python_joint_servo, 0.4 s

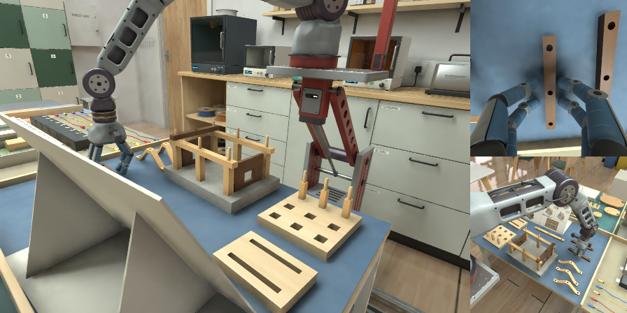R joints 25 79 66 0 35 -21, 786 -280 19, 0 0 -100, 100 -7 0, 29, tips 18 -22 146, 18 22 146, -18 23 146, -18 -23 146. Torso joints 571. Base. Camera 1093 470 356, -70 -62 -36, -67 74 3
arm.servo_j([0.429, 1.378, 1.147, 0.000, 0.616, -0.358])
arm.gripper.move(0.029)
arm.move_thumb(0.018, -0.022, 0.146)
arm.move_index(0.018, 0.022, 0.146)
arm.move_middle(-0.018, 0.023, 0.146)
arm.move_ring(-0.018, -0.023, 0.146)
torso.move(0.571)
base.move(0.000, 0.000, 0.000)

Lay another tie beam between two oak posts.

arm.servo_j([0.429, 1.380, 1.146, 0.000, 0.615, -0.358])
arm.gripper.move(0.025)
arm.move_thumb(0.018, -0.020, 0.146)
arm.move_index(0.018, 0.019, 0.146)
arm.move_middle(-0.018, 0.020, 0.146)
arm.move_ring(-0.018, -0.021, 0.146)
